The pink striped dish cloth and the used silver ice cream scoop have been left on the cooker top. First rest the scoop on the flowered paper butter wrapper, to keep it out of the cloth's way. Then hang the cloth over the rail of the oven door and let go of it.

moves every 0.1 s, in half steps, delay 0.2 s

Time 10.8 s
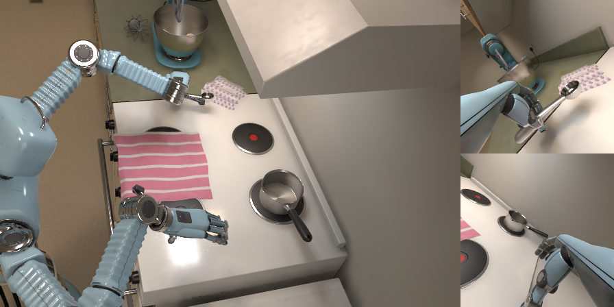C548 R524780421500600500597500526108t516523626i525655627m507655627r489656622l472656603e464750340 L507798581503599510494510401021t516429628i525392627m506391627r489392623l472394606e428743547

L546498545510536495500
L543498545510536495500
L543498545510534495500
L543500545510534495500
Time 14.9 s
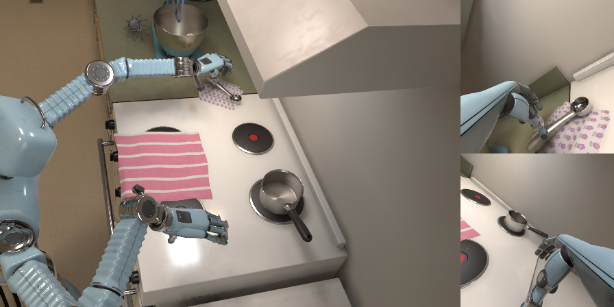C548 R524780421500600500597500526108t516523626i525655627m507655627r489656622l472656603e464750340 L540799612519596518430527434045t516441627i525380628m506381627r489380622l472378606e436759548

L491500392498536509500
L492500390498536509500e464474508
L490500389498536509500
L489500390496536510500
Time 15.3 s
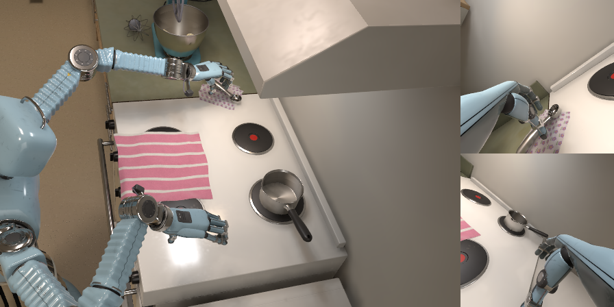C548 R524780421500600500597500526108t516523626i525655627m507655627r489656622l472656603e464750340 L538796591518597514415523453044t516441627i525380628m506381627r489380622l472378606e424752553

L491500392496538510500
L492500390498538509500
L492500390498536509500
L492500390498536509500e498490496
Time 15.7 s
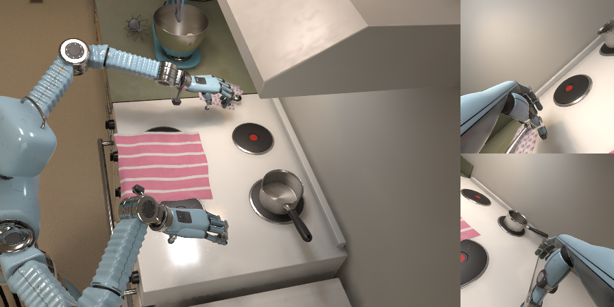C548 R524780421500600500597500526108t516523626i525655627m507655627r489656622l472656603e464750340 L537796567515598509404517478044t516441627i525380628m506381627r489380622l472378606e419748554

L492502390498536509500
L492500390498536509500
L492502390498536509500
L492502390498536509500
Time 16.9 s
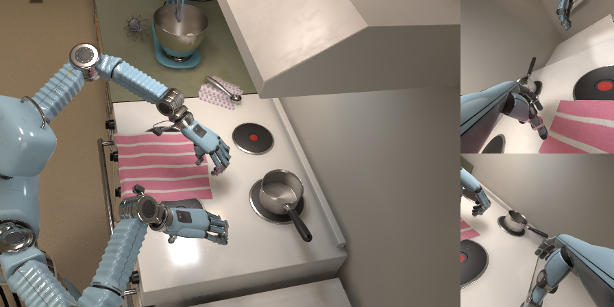C548 R524779421500600500597500526108t516523626i525655627m507655627r489656622l472656603e464750340 L531801498502600501413501549044t516441627i525380628m506381627r489380622l472378606e430748547

L496506478499506502500
L498502493
hold
hold
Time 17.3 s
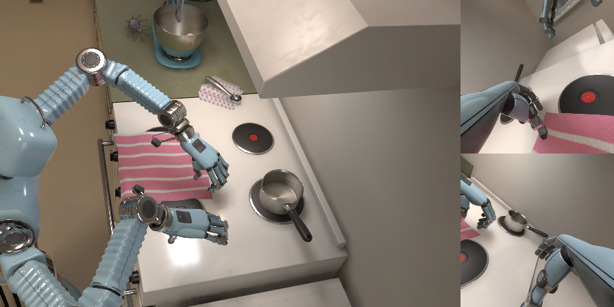C548 R524780421500600500597500526108t516523626i525655627m507655627r489656622l472656603e464750340 L530804487500600501417499556044t516441627i525380628m506381627r489380622l472378606e435749545

L497514500
L497528500
L497534500
L497532500498502499500
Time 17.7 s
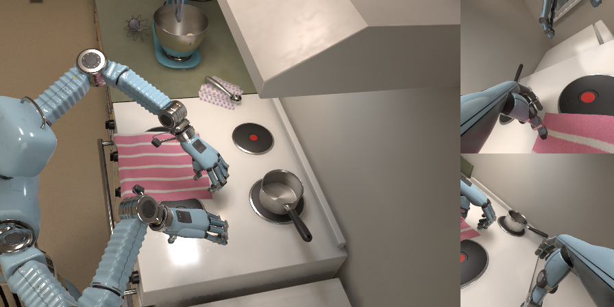C548 R524779421500600500597500526108t516523626i525655627m507655627r489656622l472656603e464750340 L530805487499600500417499556044t516441627i525380628m506381627r489380622l472378606e435749545

L497530500
L497522500
L498512499
L497510500502500501500
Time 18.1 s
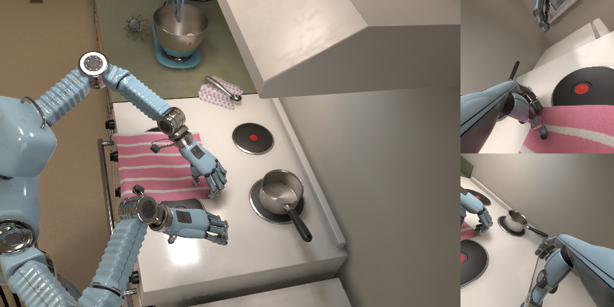C548 R524780421500600500597500526108t516523626i525655627m507655627r489656622l472656603e464750340 L530812487500600500418500557044t516441627i525380628m506381627r489380622l472378606e436753546

hold
hold
Lt500495499i500505500m500505500r500505500l500505500
hold
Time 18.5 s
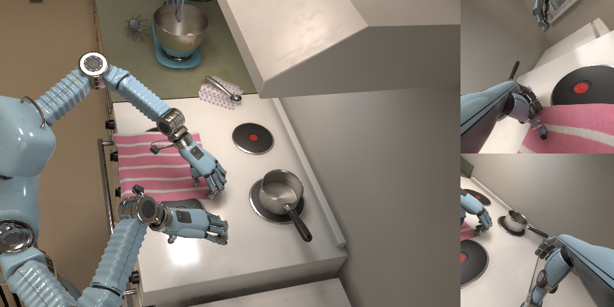C548 R524780421500600500597500526108t516523626i525655627m507655627r489656622l472656603e464750340 L530813487501600499418501557044t516441627i525381627m506381627r489380622l472378606e436753546

Lt500495499m500505500r500505500l500505500
L499510502t500495499i500505500m500505500r500505500l500505500
Lt500495502i500505501m500505500r500505500l500505500
Lt500495500i500505501m500505500r500505500l500505500
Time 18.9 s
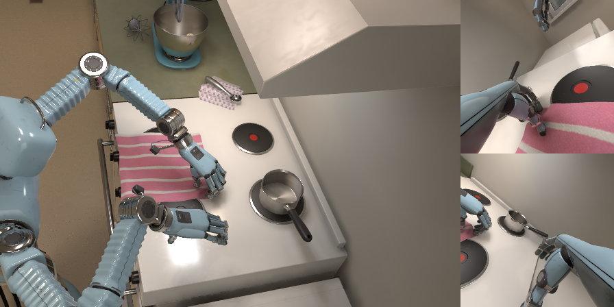C548 R524780421500600500597500526108t516523626i525655627m507655627r489656622l472656603e464750340 L530813487501600499418501557033t516435627i525385627m506386627r489385622l472383606e436753546

Lt500494500i500505501m500505501r500505500l500505500
Li500505500m500505500r500505500l501505500
Li500505500m500505500r500505500l501505500
Li500505501m500505500r500505500l500505500
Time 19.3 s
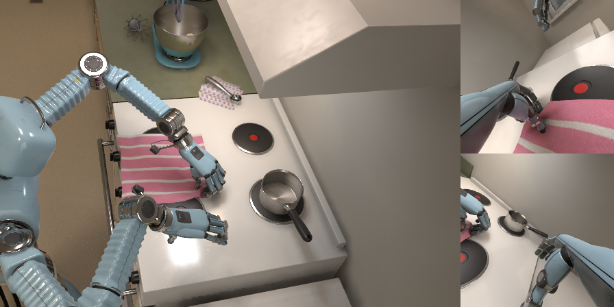C548 R524780421500600500597500526108t516523626i525655627m507655627r489656622l472656603e464750340 L530813487501600499418501557021t516428627i525390627m506392627r489392622l472390606e436753546

Li500505501m500505501r500505500l500505500
Li500504501m500505501r500505500l500505500
Lt500495499i500505500m500505500r500505500l500505500
Lt500494499i500505500m500505499r500505500l500505500
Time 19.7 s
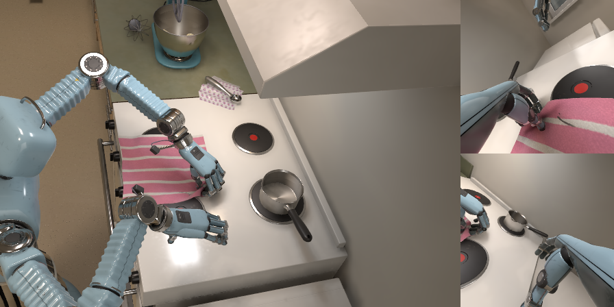C548 R524779421500600500597500526108t516523626i525655627m507655627r489656622l472656603e464750340 L530813487501600499418501557012t516425627i525396627m506398627r489398622l472396606e436753546

Li500505500m500505499r500505500l500505500
Lt501500500i500505500m500505500r500505500l500505500
Lt500503500i500505500m500504500r500505500l500505500
Lt500496499i500505501m500504501r500505500l500505500
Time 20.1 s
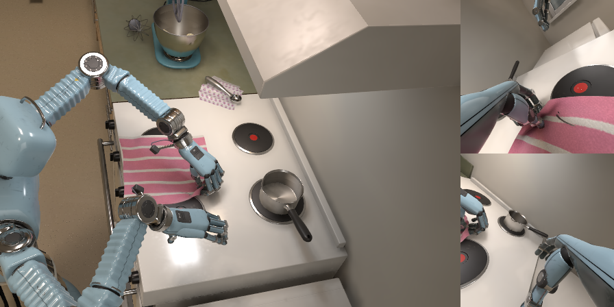C548 R524779421500600500597500526108t516523626i525655627m507655627r489656622l472656603e464750340 L529813487500600500418500557002t516421626i525402627m506404627r489404622l472402606e436753546

Li500505501m500504500
Lt500495499i500505501m500504500
Lt501496499i499502500m500502500
Lt501488496i498506498m500504498
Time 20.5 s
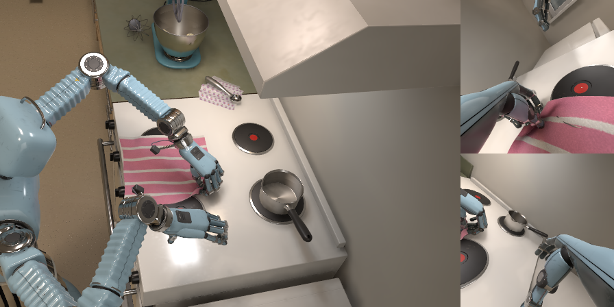C548 R524779421500600500597500526108t516523626i525655627m507655627r489656622l472656603e464750340 L530813487500600500418501557000t516421626i525407627m506407628r489409622l472407606e436753546

Lt502481492i497510496m499507497
Lt502480491i497511496
hold
hold
Lt503481492
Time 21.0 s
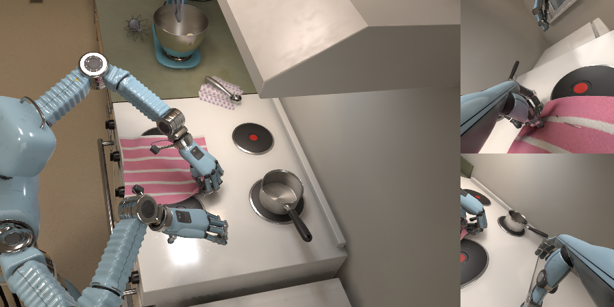C548 R524779421500600500597500526108t516523626i525655627m507655627r489656622l472656603e464750340 L529813487500600500418500557000t515420626i525408627m506407627r489410622l472408606e436753546

hold
hold
L499494502e500492497
L499474502e494482498
L499446502
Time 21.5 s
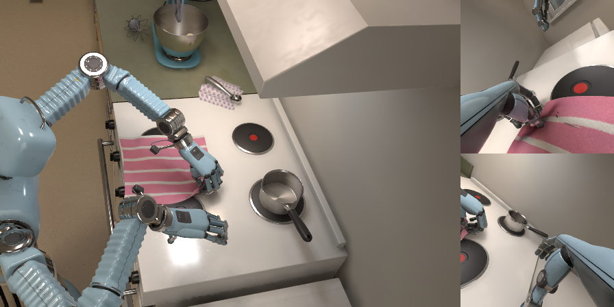C548 R524779421500600500597500526108t516523626i525655627m507655627r489656622l472656603e464750340 L529813487500600500418500557000t515420626i524408627m505407627r489410622l472408606e436753546

L496426502
L489416509500496497500
L480406517497494495500
L466404524497492492500e447464515
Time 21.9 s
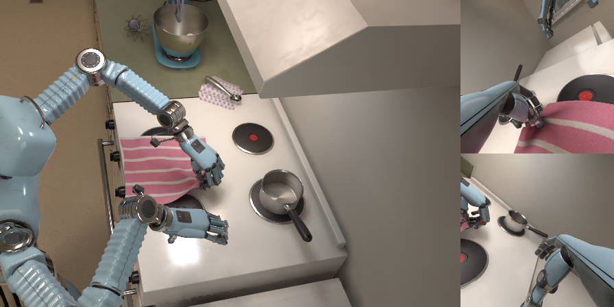C548 R524779421500600500597500526108t516523626i525655627m507655627r489656622l472656603e464750340 L529803487500600500418500557000t515420626i524408627m505407627r489410622l472408606e434749545

L458404530495492490500e437466517
L454406532495490490500
L454406532495490490500
L456406533494490489500
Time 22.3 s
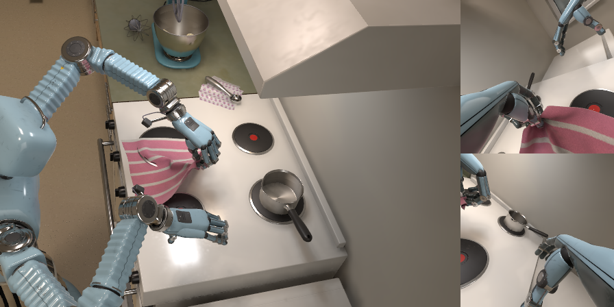C548 R524780421500600500597500526108t516523626i525655627m507655627r489656622l472656603e464750340 L523782492506600498415507552000t515420626i524408627m505407627r489410622l472408606e423742549

L456406533494490489500
L453406533495490490500
L453406533495490490500e447490507
L456406533495490490500e449490504
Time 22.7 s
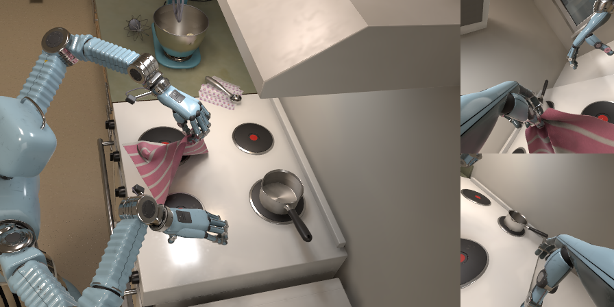C548 R524780421500600500597500526108t516523626i525655627m507655627r489656622l472656603e464750340 L514762499515599494412516545000t515420626i524408627m505407627r489410622l472408606e409739553

L456406533495488490500
L452410535495488490500
L446414535495490490500
L437426536495490490500
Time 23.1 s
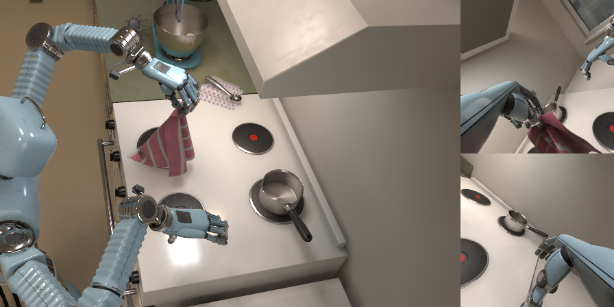C548 R524780421500600500597500526108t516523626i525655627m507655627r489656622l472656603e464750340 L503739507524597492410526535000t515420626i524408627m505407627r489410622l472408606e396738554

L432438536497490492500
L423452537498492496500
L419466536498492499500
L416480536498494499500
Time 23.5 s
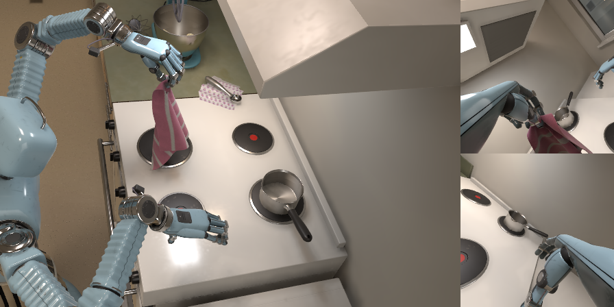C548 R524780421500600500597500526108t516523626i525655627m507655627r489656622l472656603e464750340 L491725514531595491410533528000t515420626i524408627m505407627r489410622l472408606e389739555

L416488533500494500500
L416494533502494501500
L416496533502494501500
L416496533502496501500
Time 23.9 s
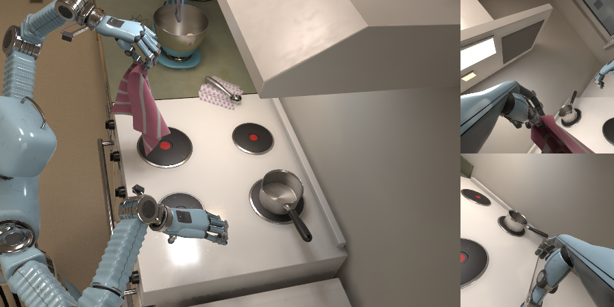C548 R524780421500600500597500526108t516523626i525655627m507655627r489656622l472656603e464750340 L473720522534594491409535523000t515420626i524408627m505407627r489410622l472408606e378745557

L417498534500496503500
L420502531500494503500
L426512531502494501500
L445534524502496501500
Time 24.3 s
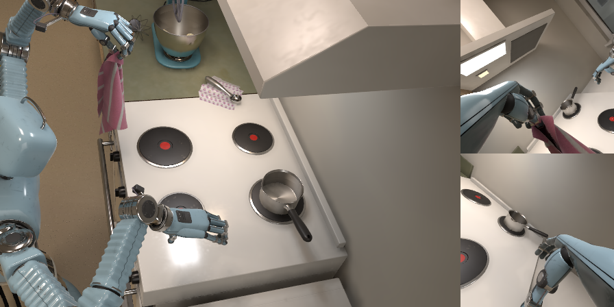C548 R524780421500600500597500526108t516523626i525655627m507655627r489656622l472656603e464750340 L453719530534594493408535518000t515420626i524408627m505407627r489410622l472408606e367754557

L470552516
L492562509
L505562504e472540492
L516554503e483536496
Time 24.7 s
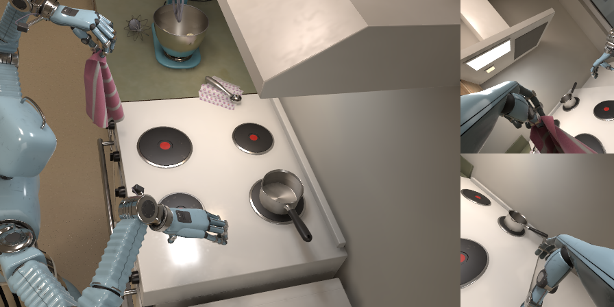C548 R524779421500600500597500526108t516523626i525655627m507655627r489656622l472656603e464750340 L443726535534594494408535516000t515420626i524408627m505407627r489410622l472408606e360761556

L523546507e484524494
L532538509e488512495
L536528510e500502500
L539522510
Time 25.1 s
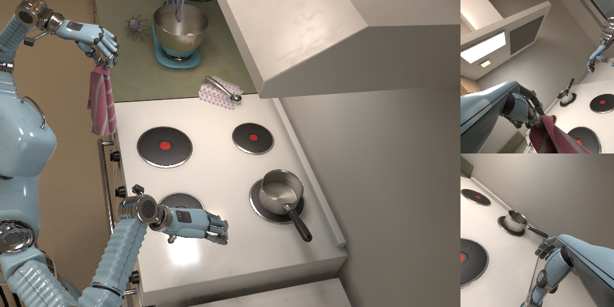C548 R524779421500600500597500526108t516523626i525655627m507655627r489656622l472656603e464750340 L446738536534594494407534517000t515420626i524408627m505407627r489410622l472408606e355769554

L539518510
L538518511
L536518510
L532516509
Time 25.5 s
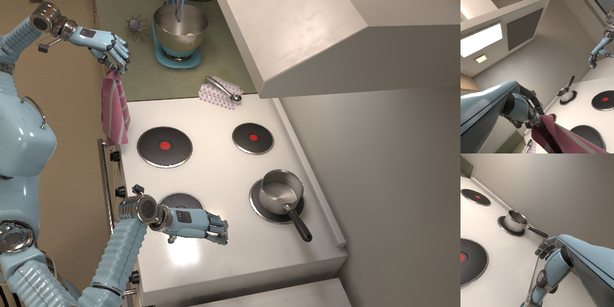C548 R524780421500600500597500526108t516523626i525655627m507655627r489656622l472656603e464750340 L455744538533594494407534517000t515420626i524408627m505407627r489410622l472408606e356768554

L524512505
L513506503
hold
hold
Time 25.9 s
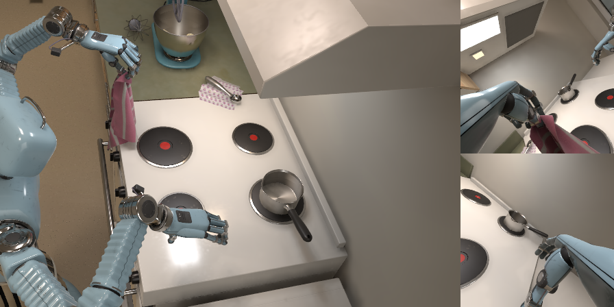C548 R524780421500600500597500526108t516523626i525655627m507655627r489656622l472656603e464750340 L462747540533594494407534517000t515420626i524408627m505407627r489410622l472408606e357766555

hold
hold
hold
hold
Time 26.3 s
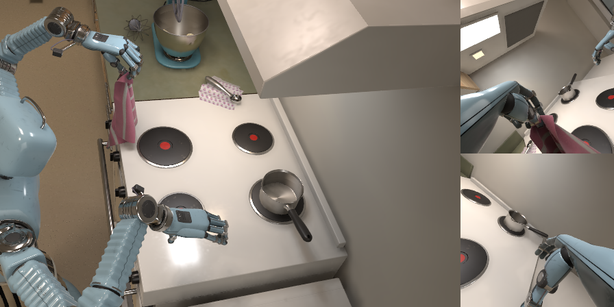C548 R524780421500600500597500526108t516523626i525655627m507655627r489656622l472656603e464750340 L462747540534594494407534516000t515420626i524408627m505407627r489410622l472408606e357766555

hold
hold
hold
hold
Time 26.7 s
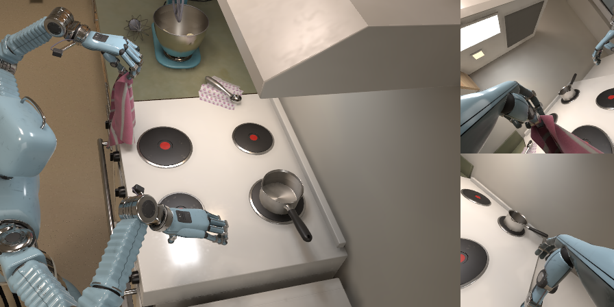C548 R524780421500600500597500526108t516523626i525655627m507655627r489656622l472656603e464750340 L462747540534594494407534516000t515420626i524408627m505407627r489410622l472408606e357766555

hold
hold
hold
hold
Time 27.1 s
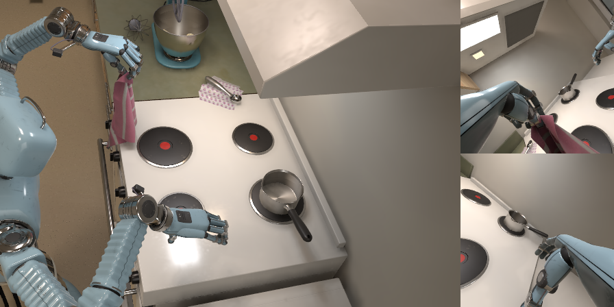C548 R524780421500600500597500526108t516523626i525655627m507655627r489656622l472656603e464750340 L462747540534594494407534516000t515420626i524408627m505407627r489410622l472408606e357766555

hold
hold
hold
hold
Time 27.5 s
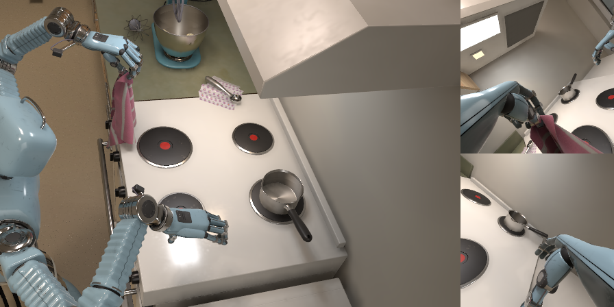C548 R524780421500600500597500526108t516523626i525655627m507655627r489656622l472656603e464750340 L462747540534594494407534516000t515420626i524408627m505407627r489410622l472408606e357766555

hold
hold
hold
hold
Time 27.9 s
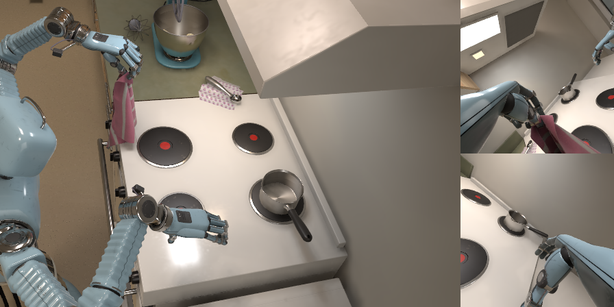C548 R524780421500600500597500526108t516523626i525655627m507655627r489656622l472656603e464750340 L462747540534594494407534516000t515420626i524408627m505407627r489410622l472408606e357766555

hold
hold
hold
hold
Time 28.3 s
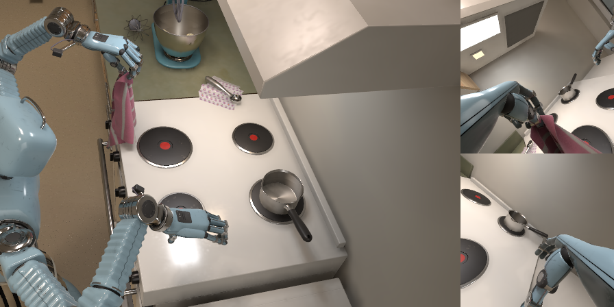C548 R524780421500600500597500526108t516523626i525655627m507655627r489656622l472656603e464750340 L462747540534594494407534516000t515420626i524408627m505407627r489410622l472408606e357766555

hold
hold
hold
hold
hold
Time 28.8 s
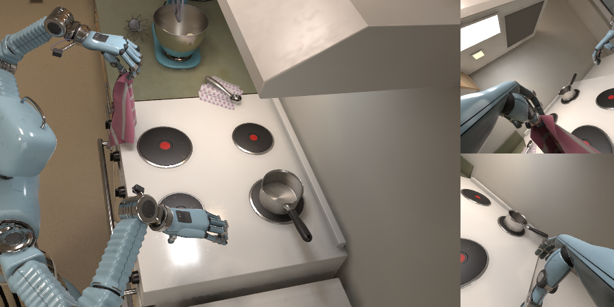C548 R524780421500600500597500526108t516523626i525655627m507655627r489656622l472656603e464750340 L462747540534594494407534516000t515420626i524408627m505407627r489410622l472408606e357766555

hold
hold
hold
hold
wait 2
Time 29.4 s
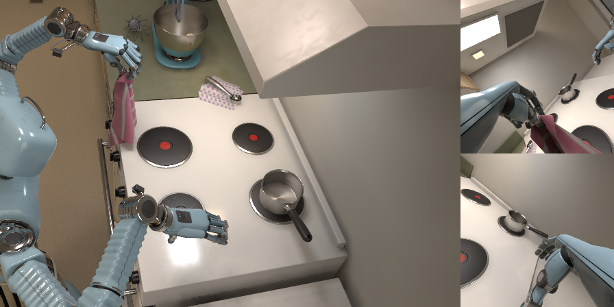C548 R524780421500600500597500526108t516523626i525655627m507655627r489656622l472656603e464750340 L462747540534594494407534516000t515420626i524408627m505407627r489410622l472408606e357766555

hold
hold
hold
hold
hold
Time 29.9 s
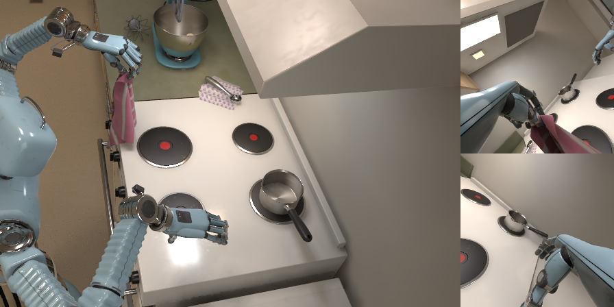C548 R524780421500600500597500526108t516523626i525655627m507655627r489656622l472656603e464750340 L462747540534594494407534516000t515420626i524408627m505407627r489410622l472408606e357766555

hold
hold
hold
hold
hold
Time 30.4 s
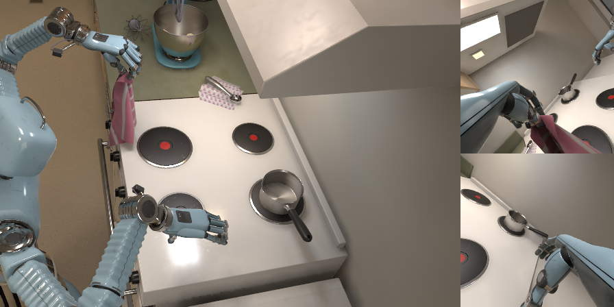C548 R524780421500600500597500526108t516523626i525655627m507655627r489656622l472656603e464750340 L462747540534594494407534516000t515420626i524408627m505407627r489410622l472408606e357766555

hold
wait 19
L501514498500500503500
L500532497501500508500
L498544499501500511500
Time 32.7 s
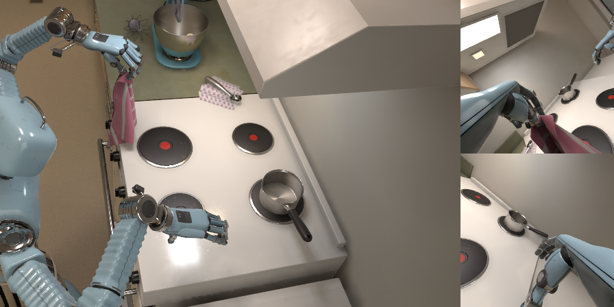C548 R524780421500600500597500526108t516523626i525655627m507655627r489656622l472656603e464750340 L462747540534594494407534516000t515420626i524408627m505407627r489410622l472408606e357766555

L498548499502500510500
L498550499504500511500e494510498
L498552499502500513500
L496552499502500513500
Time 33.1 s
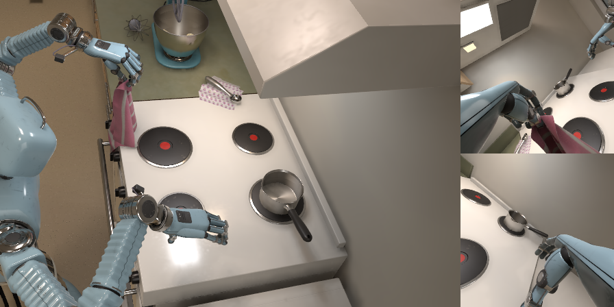C548 R524780421500600500597500526108t516523626i525655627m507655627r489656622l472656603e464750340 L462756540527596495405527517000t515420626i524408627m505407627r489410622l472408606e355767554

L493552496502502513500
L488552495501504514500
L488552495503506515500
L485554495504508514500e494510498
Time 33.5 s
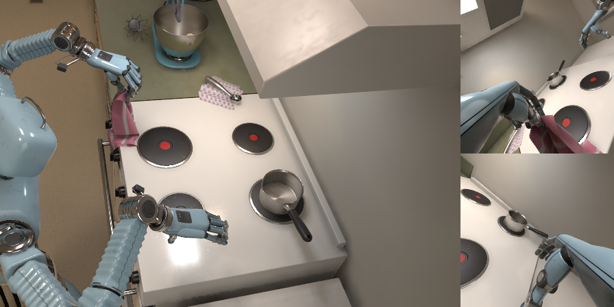C548 R524779421500600500597500526108t516523626i525655627m507655627r489656622l472656603e464750340 L461768540518598497403518518000t515420626i524408627m505407627r489410622l472408606e353769553

L484552494504508514500
L481552494503508515500
L480554493504510517500
L480552493505512515500
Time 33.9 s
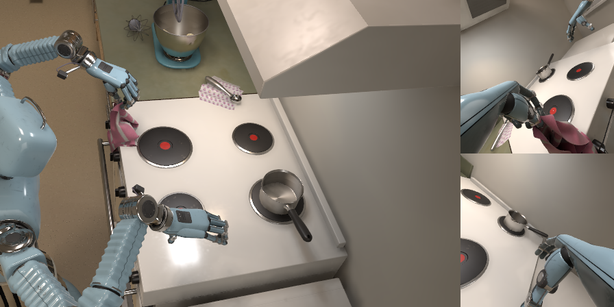C548 R524779421500600500597500526108t516523626i525655627m507655627r489656622l472656603e464750340 L457780539507600499403508523000t515420626i524408627m505407627r489410622l472408606e352770552

L480550493505514515500
L480548493505516515500
L478546492505516515500e502502501
L478544492507516514500e502504501
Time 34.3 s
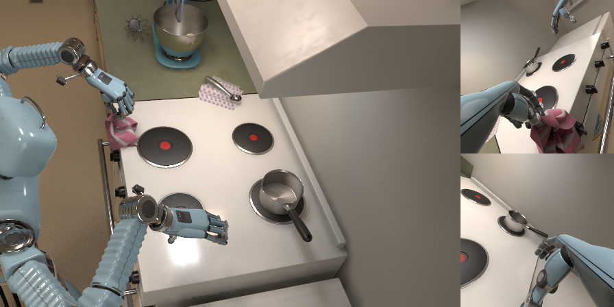C548 R524780421500600500597500526108t516523626i525655627m507655627r489656622l472656603e464750340 L452791538496600502405495532000t515420626i524408627m505407627r489410622l472408606e350770552

L477544490507518514500e502502501
L469546489505520512500
L461544487503520508500
L451542484502522504500
